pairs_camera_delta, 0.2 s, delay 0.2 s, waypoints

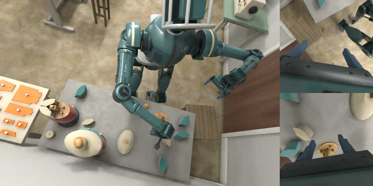R 110 267 948, -15 34 93, -96 -27 -6, 68. L 460 -18 932, -15 34 93, -61 -77 19, 106. Base. Camera 1835, 15 -34 -93

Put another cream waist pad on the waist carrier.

R: position x=+0 y=+0 z=+0 rotation rx=-0.1 ry=+0.0 rz=+0.0 | L: position x=+0 y=+0 z=+0 rotation rx=+0.2 ry=+0.1 rz=+0.1 | base forward=+5 left=+8 turn_left=+0.0
